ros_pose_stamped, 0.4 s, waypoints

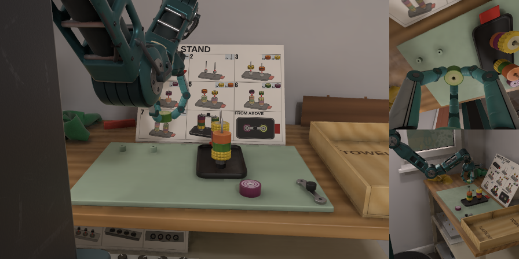R 597 -70 125, 0 0 -100, -80 -60 0, 33, tips 0 -25 152, 21 12 152, -22 13 152. Camera -232 -166 331, 96 3 -28, 3 -100 0
pose: {position: {x: 0.5966, y: -0.0705, z: 0.1245}, orientation: {x: 0.895, y: -0.446, z: 0.000, w: 0.001}}
gripper: {position: 0.0331}
thumb: {thumb_x: 0.0000, thumb_y: -0.0251, thumb_z: 0.1519}
index: {index_x: 0.0207, index_y: 0.0119, index_z: 0.1521}
middle: {middle_x: -0.0222, middle_y: 0.0128, middle_z: 0.1520}

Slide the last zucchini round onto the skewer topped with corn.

pose: {position: {x: 0.6044, y: -0.1480, z: 0.1674}, orientation: {x: 0.877, y: -0.480, z: -0.001, w: -0.001}}
gripper: {position: 0.0186}
thumb: {thumb_x: 0.0000, thumb_y: -0.0127, thumb_z: 0.1466}
index: {index_x: 0.0043, index_y: 0.0029, index_z: 0.1435}
middle: {middle_x: -0.0057, middle_y: 0.0031, middle_z: 0.1437}
